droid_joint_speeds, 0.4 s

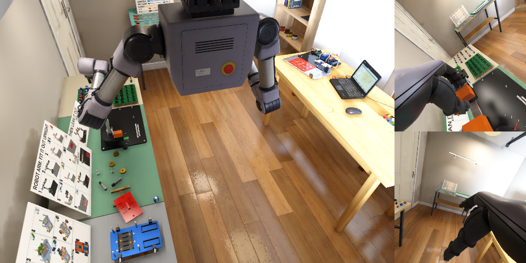R joints -8 14 136 10 -64 29, 473 -277 1247, 43 27 -86, 90 -22 38, 96, tips 15 -12 123, 26 105 124, 5 106 125, -16 106 122, -40 102 103. L joints -4 39 109 32 -63 12, 475 437 1117, 2 0 -100, -100 2 -2, 40, tips 15 -19 124, 23 -74 125, 5 -74 125, -11 -40 66, -27 -38 59. Torso joints 795. Base. Camera -835 262 1947, 70 -19 -69, -27 -96 0

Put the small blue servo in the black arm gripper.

[0.00, 0.01, 0.00, 0.00, 0.00, 0.00, 0.00, 0.000, 0.000, 0.000, 0.000, 0.000, 0.000, 0.000, 0.000, 0.000, 0.000, 0.000, 0.000, 0.000, 0.000, 0.000, -0.67, 0.74, 0.64, 0.64, 0.39, -0.33, 0.63, -0.001, -0.002, 0.000, -0.001, -0.001, 0.000, 0.000, -0.001, 0.000, 0.001, 0.001, 0.002, 0.000, 0.000, 0.002, 0.000, 0.000, 0.000, 0.000]
